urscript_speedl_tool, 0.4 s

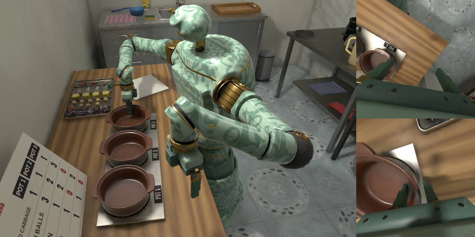R -258 737 1068, 0 100 -7, -7 7 100, 38. L 11 541 455, 0 100 0, 45 0 -89, 110. Base. Camera 794, -1 60 80, 100 1 0

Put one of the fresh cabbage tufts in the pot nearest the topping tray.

speedl(in_tool([0.039, 0.011, -0.134, -0.01, 0.00, -0.19]), a=5) # right
rq_move(168) # right
speedl(in_tool([0.000, 0.000, 0.000, 0.00, 0.00, 0.00]), a=5) # left
rq_move(0) # left
set_base([0.000, 0.000, 0.000])
